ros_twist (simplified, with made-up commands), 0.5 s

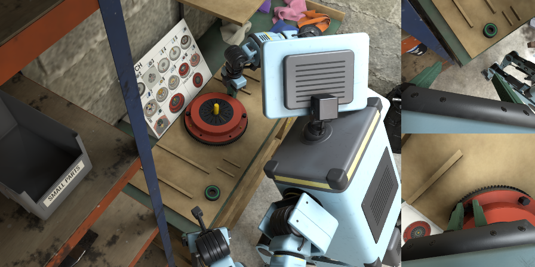R 534 -198 72, 0 0 -100, -91 41 0, 21. L 289 398 154, 33 -35 -88, -72 -70 0, 110. Base. Camera 89 724 1237, 31 -48 -82, -84 -55 0

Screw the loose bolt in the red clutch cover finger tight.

right_twist: {linear: {x: 0.008, y: -0.001, z: -0.001}, angular: {x: 0.00, y: 0.00, z: 1.32}}
right_gripper: {position: 0.021}
left_twist: {linear: {x: 0.000, y: 0.000, z: 0.000}, angular: {x: 0.00, y: 0.00, z: 0.00}}
left_gripper: {position: 0.110}
cmd_vel: {linear: {x: 0.000, y: 0.000}, angular: {z: 0.000}}
